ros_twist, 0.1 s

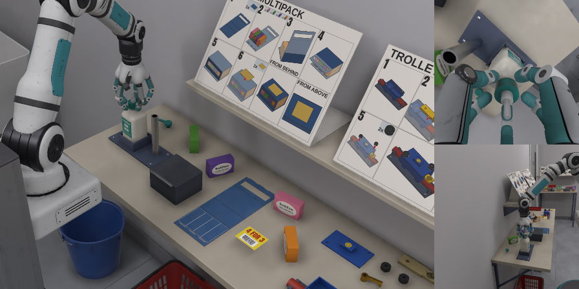R 550 213 167, 0 1 -100, 28 96 1, 47, tips 0 -31 147, 30 -10 147, 19 25 146, -18 26 146, -30 -10 146. Base. Camera -532 -1069 1238, 61 52 -59, 67 -74 4

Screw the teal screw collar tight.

twist: {linear: {x: -0.005, y: 0.001, z: 0.004}, angular: {x: 0.00, y: 0.02, z: 0.57}}
gripper: {position: 0.047}
thumb: {thumb_x: 0.000, thumb_y: 0.000, thumb_z: 0.000}
index: {index_x: 0.000, index_y: 0.000, index_z: 0.000}
middle: {middle_x: 0.000, middle_y: 0.000, middle_z: 0.000}
ring: {ring_x: 0.000, ring_y: 0.000, ring_z: 0.000}
little: {little_x: 0.000, little_y: 0.000, little_z: 0.000}
cmd_vel: {linear: {x: 0.000, y: 0.000}, angular: {z: 0.00}}
